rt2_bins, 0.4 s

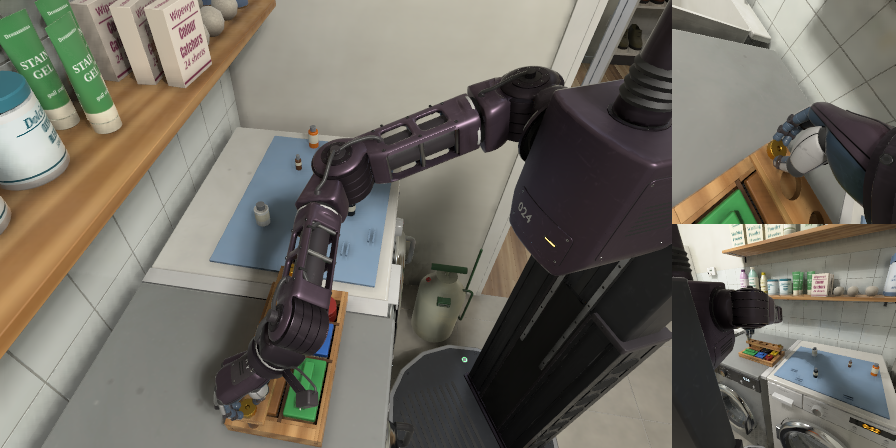R 593 58 958, 0 0 -100, 100 -2 0, 15, tips 6 24 104, 21 51 105, 7 54 105, -8 35 48, -18 34 44. Base. Camera 520 323 1603, -18 -67 -72, -96 27 -1

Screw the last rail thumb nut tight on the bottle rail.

0 127 129 128 128 129 29 255 127 126 129 128 129 128 128 129 128 127 129 127 128 128 128 128 128 128
